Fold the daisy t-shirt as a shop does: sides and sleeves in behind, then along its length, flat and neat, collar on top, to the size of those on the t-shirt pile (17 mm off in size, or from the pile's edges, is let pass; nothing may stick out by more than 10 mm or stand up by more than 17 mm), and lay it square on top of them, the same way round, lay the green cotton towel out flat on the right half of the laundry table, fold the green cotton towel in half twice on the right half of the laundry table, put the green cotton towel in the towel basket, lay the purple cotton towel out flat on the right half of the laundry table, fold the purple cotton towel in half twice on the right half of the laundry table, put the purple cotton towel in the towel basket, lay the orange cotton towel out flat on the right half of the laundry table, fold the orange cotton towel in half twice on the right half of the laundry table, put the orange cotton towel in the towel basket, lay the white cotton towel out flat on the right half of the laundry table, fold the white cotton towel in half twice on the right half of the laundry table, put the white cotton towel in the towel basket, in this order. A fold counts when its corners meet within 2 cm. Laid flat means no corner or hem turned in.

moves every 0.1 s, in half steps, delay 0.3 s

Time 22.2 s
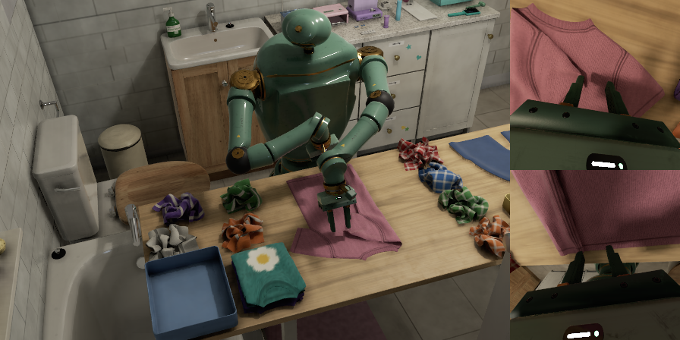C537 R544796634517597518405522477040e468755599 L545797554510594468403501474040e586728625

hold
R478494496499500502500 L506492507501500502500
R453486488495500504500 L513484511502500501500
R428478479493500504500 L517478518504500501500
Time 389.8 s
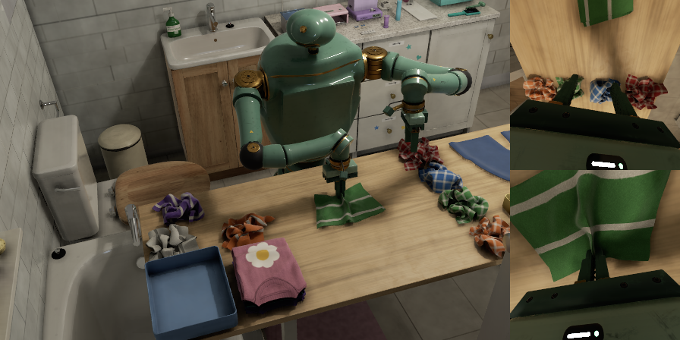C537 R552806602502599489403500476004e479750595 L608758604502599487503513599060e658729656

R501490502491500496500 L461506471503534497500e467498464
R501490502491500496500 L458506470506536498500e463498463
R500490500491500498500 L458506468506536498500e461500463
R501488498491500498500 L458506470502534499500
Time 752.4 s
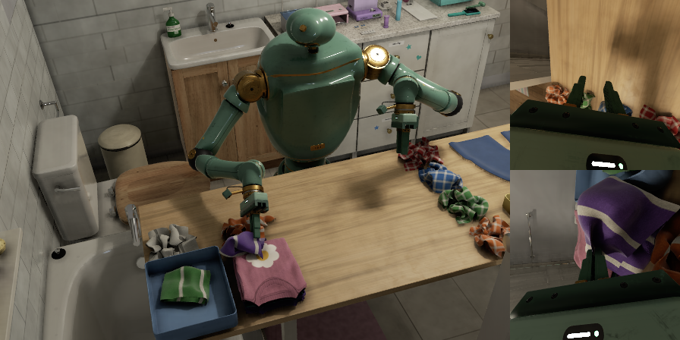C537 R478786537503548412452577541003e429779635 L602763602492586449490550586034e657755663

R496476501
R495470504
R495466504e493486491
R496464501e494484487
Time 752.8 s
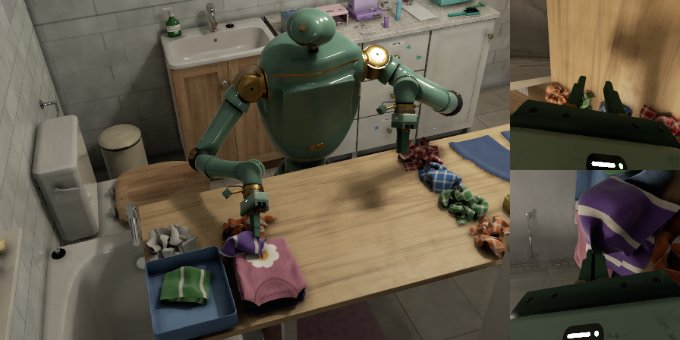C537 R478784537503548412452577541003e429779635 L602763602492586449490550586034e657755663

R496460501e496484485
R495452504502500499500e496482485
R491446505e495478483
R489442505504500499500e493474481
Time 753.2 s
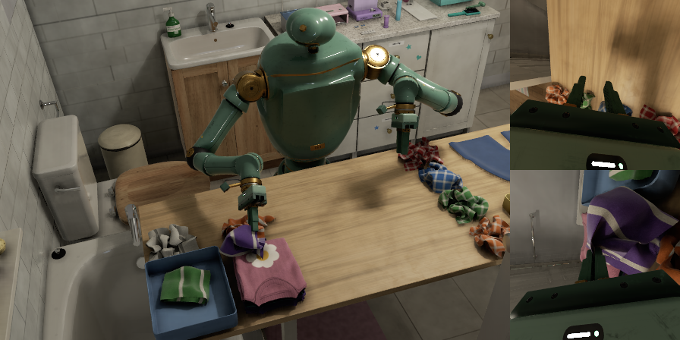C537 R477777537503548412452577541003e428776632 L602763602492586449490550586034e657755663

R489440505504498499500
R490438503
R491436505502498501500
R491436505502500501500
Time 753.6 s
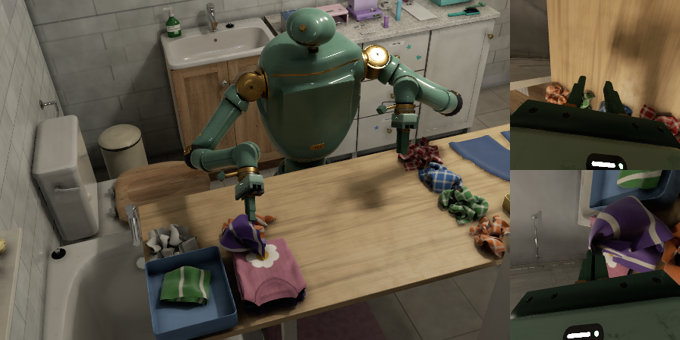C537 R476767538503550413452577542003e427772629 L602763602492586449490550586034e657755663

R493436506504500501500
R495436504
R497434503502498499500
R499430502502496501500
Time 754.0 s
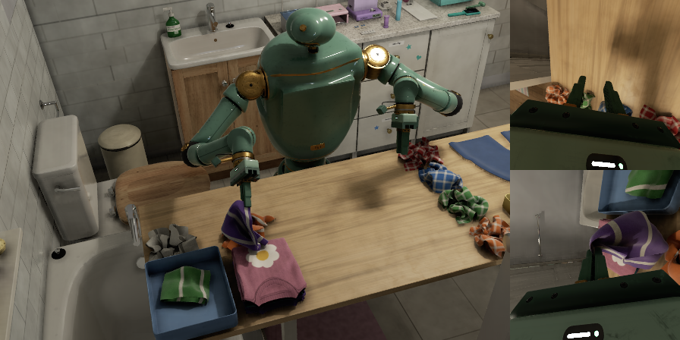C537 R474753539504551414451576543003e426766625 L602763602492586449490550586034e657755663

R499426504
R502426508502498501500
R503428510502496501500
R500426508501496502500
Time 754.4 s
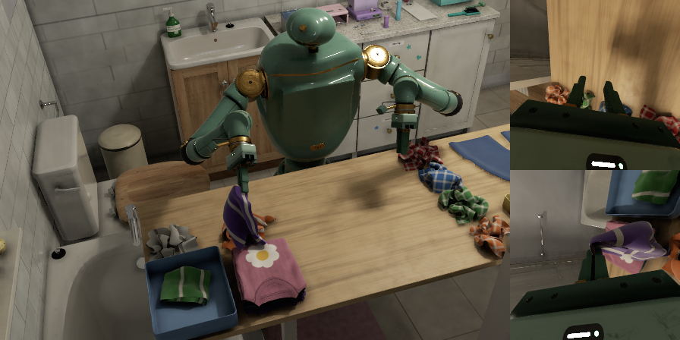C537 R473740539505553416451575544003e428758618 L602763602492586449490550586034e657755663

R500428508501496502500
R503430512
R503442512501498502500
R501456510502498501500
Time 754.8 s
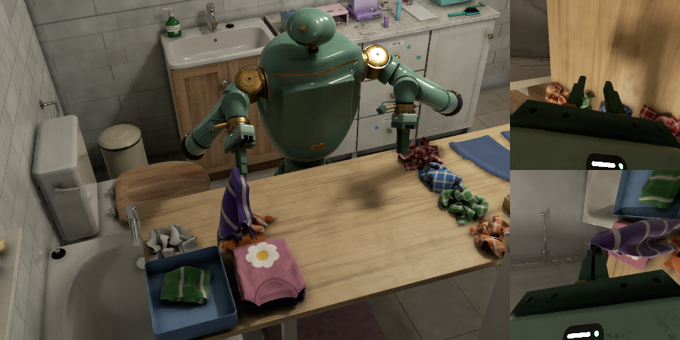C537 R473724541506555416448573544003e429748612 L602763602492586449490550586034e657755663

R500470506
hold
hold
hold
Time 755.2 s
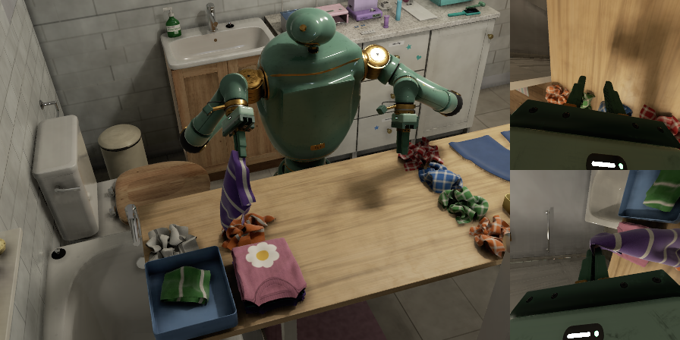C537 R474712543507556417447572544003e431738608 L602763602492586449490550586034e657755663

hold
hold
hold
hold
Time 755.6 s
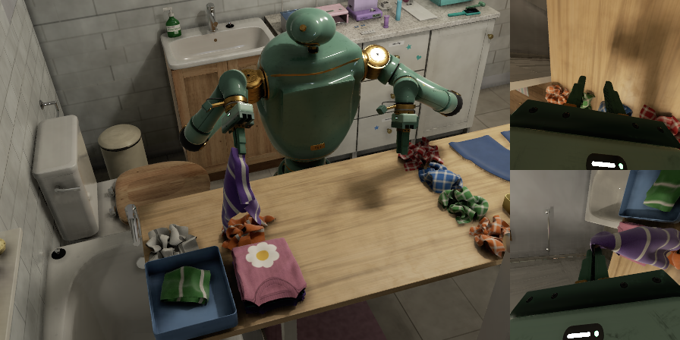C537 R474710543507556417447572544003e431737608 L602763602492586449490550586034e657755663

hold
hold
hold
hold
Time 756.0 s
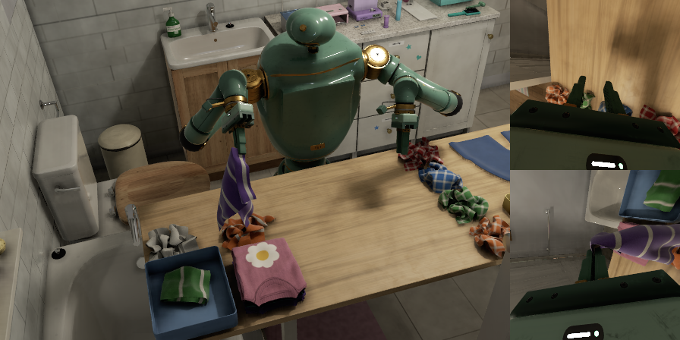C537 R474710543507556417447572544003e431737608 L602763602492586449490550586034e657755663

hold
hold
hold
hold
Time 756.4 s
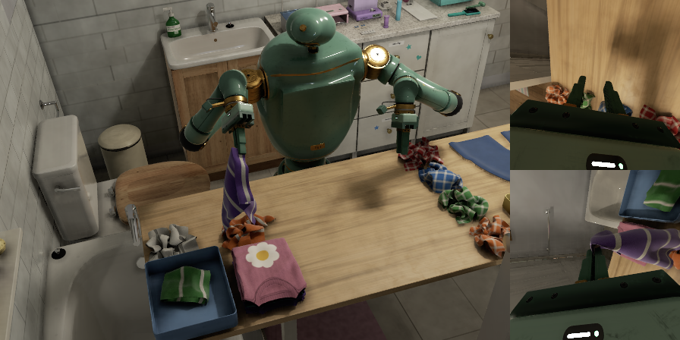C537 R474710543507556417447572544003e431737608 L602763602492586449490550586034e657755663

hold
hold
hold
hold
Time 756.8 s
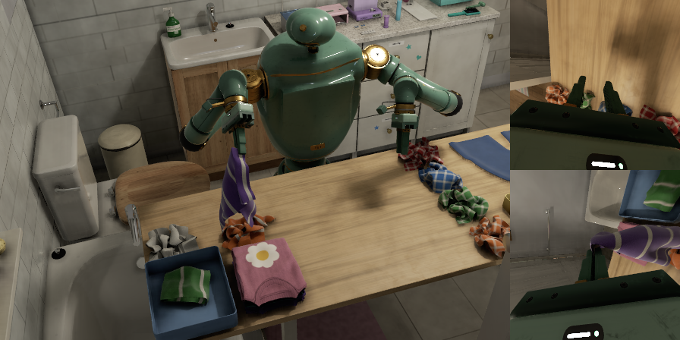C537 R474710543507556417447572544003e431737608 L602763602492586449490550586034e657755663

hold
hold
hold
hold
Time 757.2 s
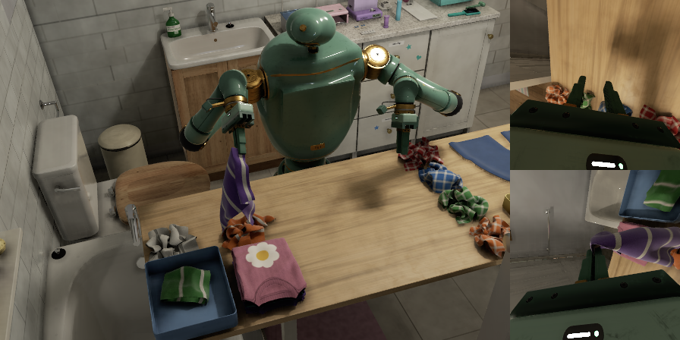C537 R474710543507556417447572544003e431737608 L602763602492586449490550586034e657755663

hold
hold
hold
hold
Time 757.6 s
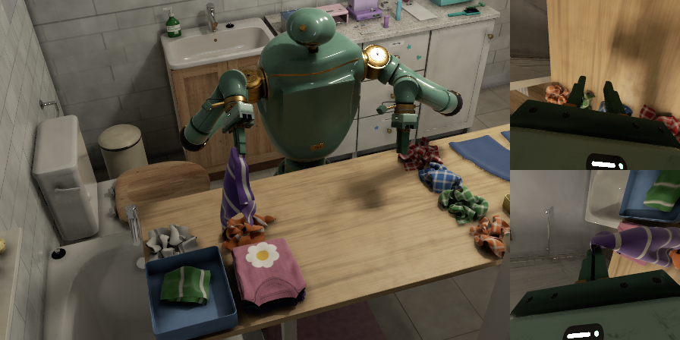C537 R474710543507556417447572544003e431737608 L602763602492586449490550586034e657755663

hold
hold
hold
hold
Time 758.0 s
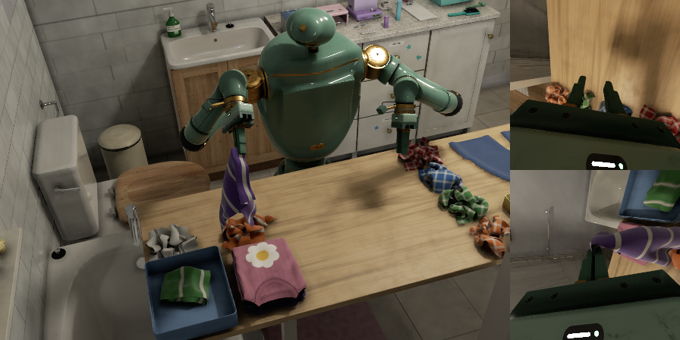C537 R474710543507556417447572544003e431737608 L602763602492586449490550586034e657755663

hold
hold
hold
hold
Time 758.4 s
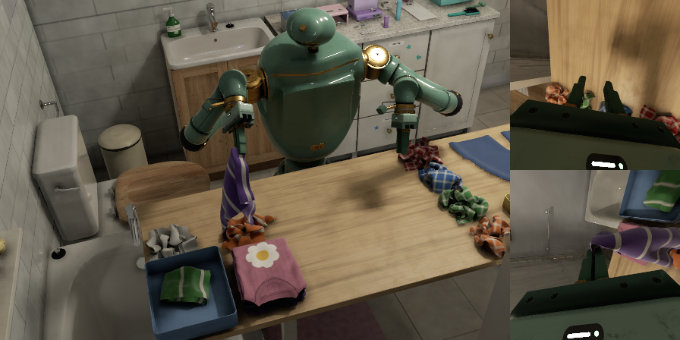C537 R474710543507556417447572544003e431737608 L602763602492586449490550586034e657755663

hold
hold
hold
R501480502501498504500
R504458505502494506500
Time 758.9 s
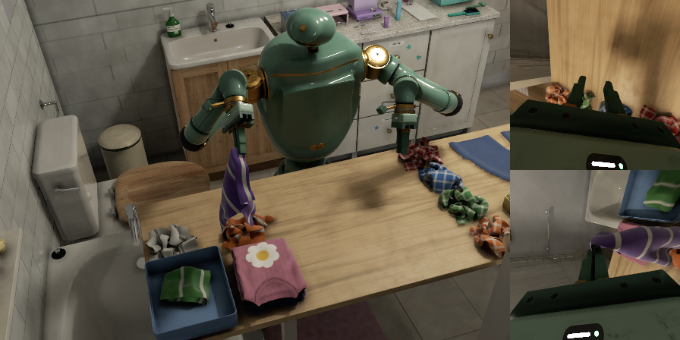C537 R474710543507556417447572544003e431737608 L602763602492586449490550586034e657755663

R509438510503490510500e522452481
R514424515504488513500e519430486
R530420517504486515500e517410493
R541428522504484515500e518410499
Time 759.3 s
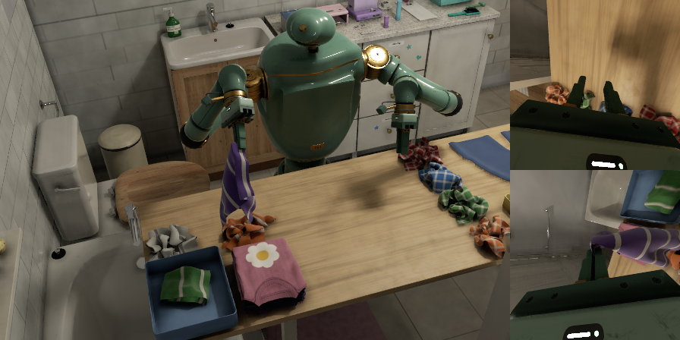C537 R474704543508557418444570544003e432733607 L602763602492586449490550586034e657755663

R546452524505480519500e516424504
R546474524506478521500e510440507
R551486527508476523500e512448507 Le501500502
R559488531508474523500e520452505
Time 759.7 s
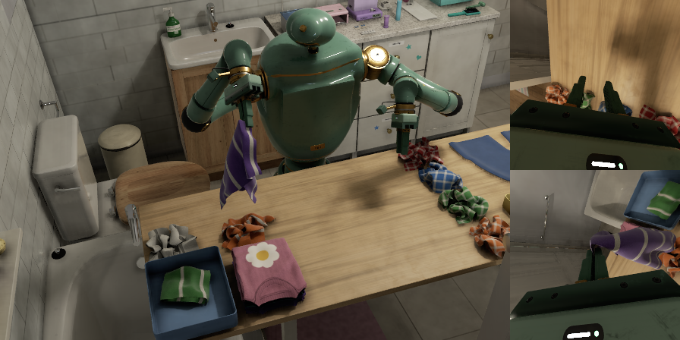C537 R481689547509561421431561539003e437717605 L602763602492586449490550586034e657755663

R567488533508476523500
R576490533508476523500e539452499
R575492531508476521500e540454501
R571496530508474521500e542460501
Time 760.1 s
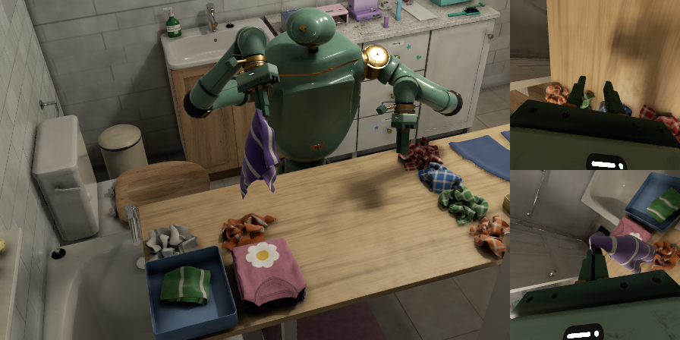C537 R493686553512568427416546529003e440704606 L601763602492586449490550586034e657755663

R565500525508474521500e542466501
R562504522510474520500e543474498
R556508524511474518500e539476499
R555510524511472518500e535474505
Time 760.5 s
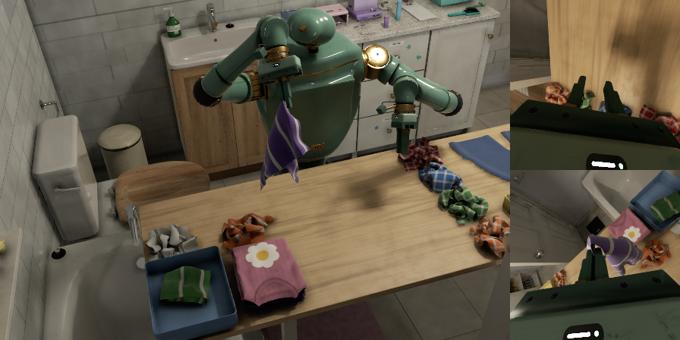C537 R509685559513574434406530515003e449695606 L602763602492586449490550586034e657755663

R552512523509472518500
R554516522509474518500
R554522522511474518500
R550524521511474518500e539488499
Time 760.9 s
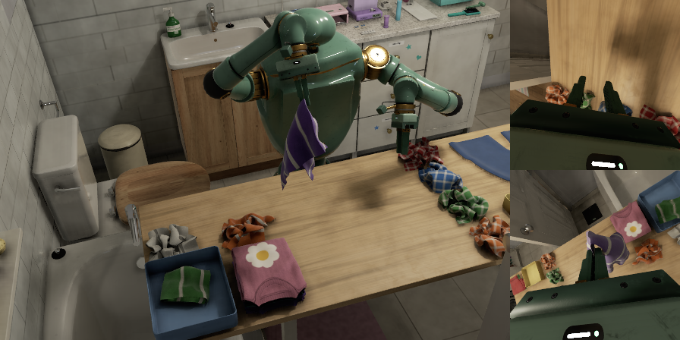C537 R521687563514581443401515498003e457688606 L601763602492586449490550586034e657755663

R540520516508478514500e532490502
R530514510505486509500
R516508504503492503500
hold
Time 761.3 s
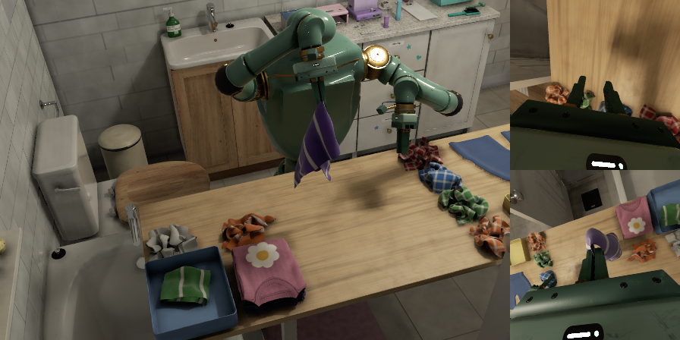C537 R532692567513587452402503479003e466686606 L602763602492586449490550586034e657755663

R499498502500500500500
hold
hold
hold
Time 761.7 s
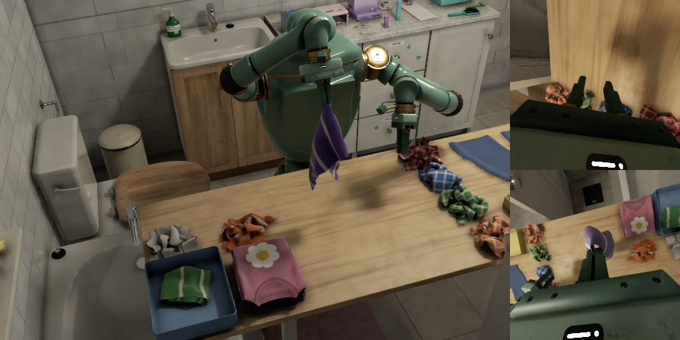C537 R535693568513588455403501475003e470685606 L602763602492586449490550586034e657755663

R498498501
hold
hold
hold
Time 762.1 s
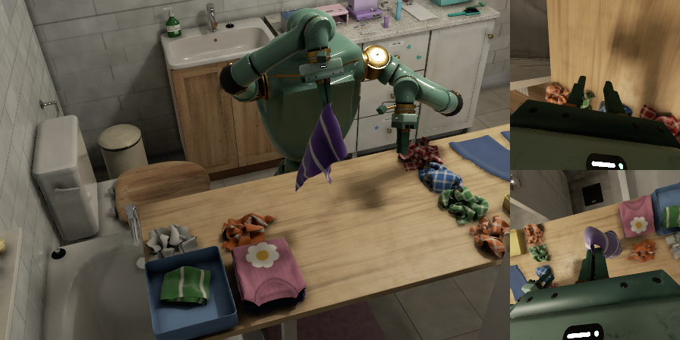C537 R535693568512588455403501475003e470685606 L602763602492586449490550586034e657755663

hold
R499498502
hold
hold
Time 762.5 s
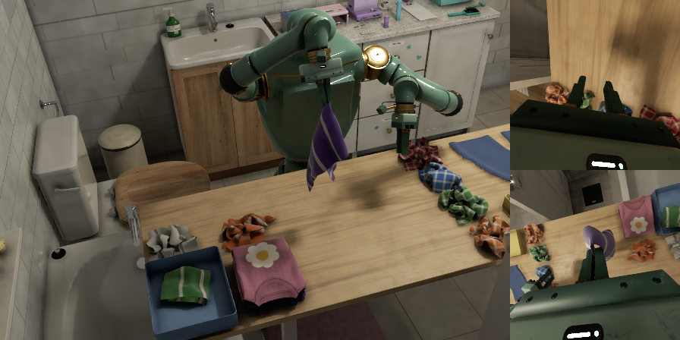C537 R535693568512588455403501475003e470685606 L602763602492586449490550586034e657755663

hold
hold
hold
hold
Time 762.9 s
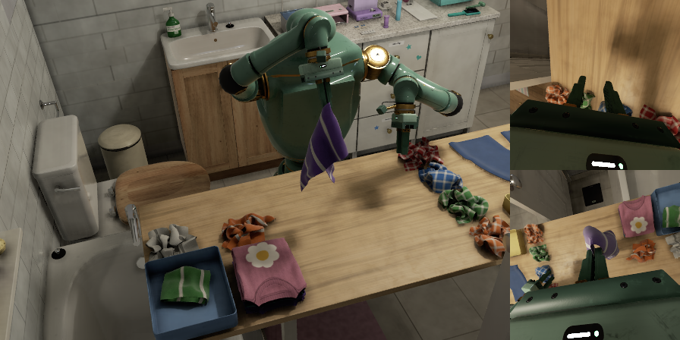C537 R535693568512588455403501475003e470685606 L602763602492586449490550586034e657755663

hold
hold
hold
hold
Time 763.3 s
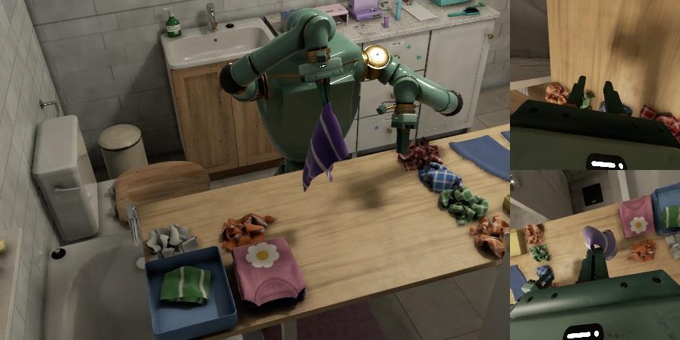C537 R535693568512588455403501475003e470685606 L602763602492586449490550586034e657755663

hold
hold
hold
hold
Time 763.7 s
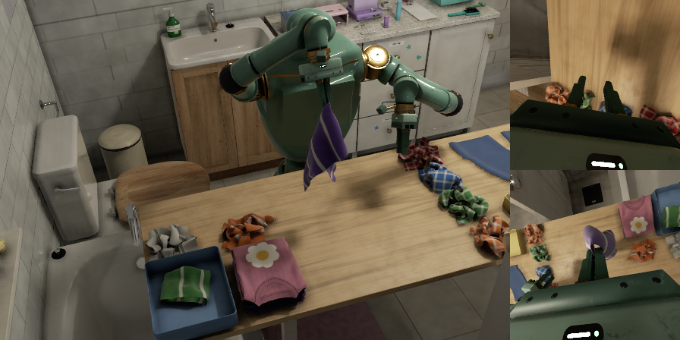C537 R535693568512588455403501475003e470685606 L602763602492586449490550586034e657755663

hold
hold
hold
hold
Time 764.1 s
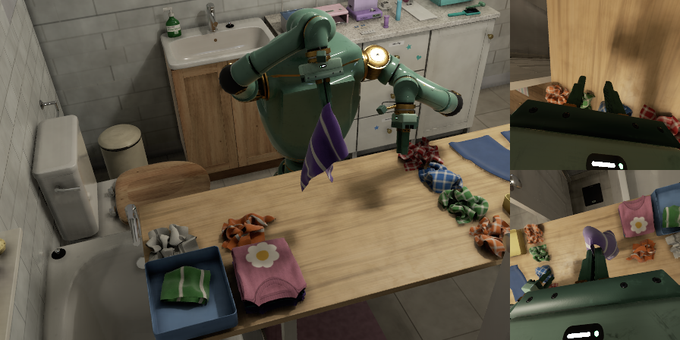C537 R535693568512588455403501475003e470685606 L602763602492586449490550586034e657755663

hold
hold
hold
hold
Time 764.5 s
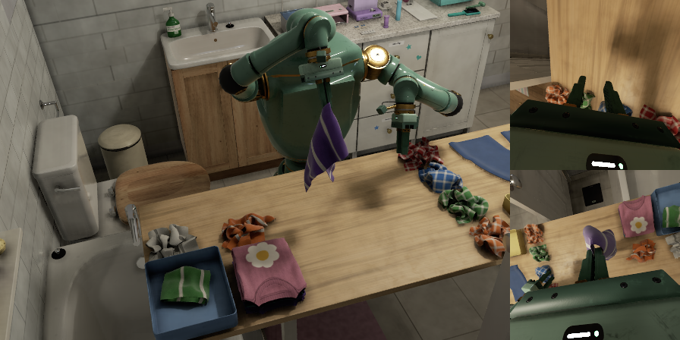C537 R535693568512588455403501475003e470685606 L602763602492586449490550586034e657755663

hold
hold
hold
hold
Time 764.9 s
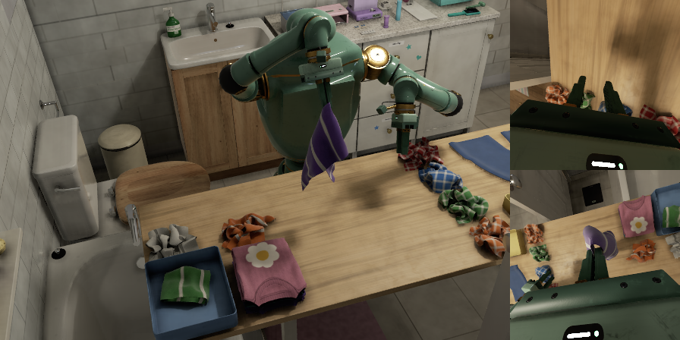C537 R535693568512588455403501475003e470685606 L602763602492586449490550586034e657755663

hold
hold
hold
hold
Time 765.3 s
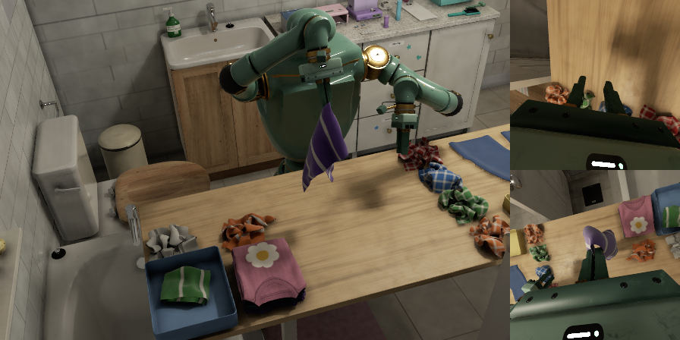C537 R535693568512588455403501475003e470685606 L602763602492586449490550586034e657755663

hold
hold
hold
hold
